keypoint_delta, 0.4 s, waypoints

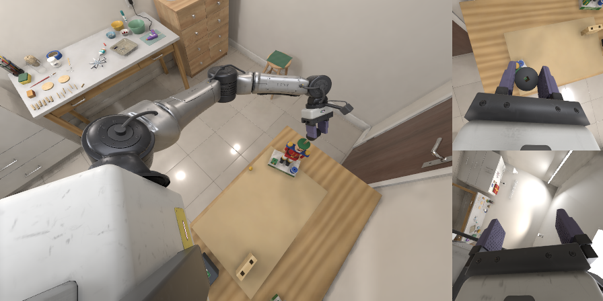R -207 -174 -398, -97 20 15, -25 -84 -48, 94. L 361 521 301, 27 71 -65, -92 0 -39, 41. Base. Head 69 67. Camera 906, 0 92 39, 100 0 0

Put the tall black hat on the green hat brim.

R500500500 L501509499504499501495499498 B500500500
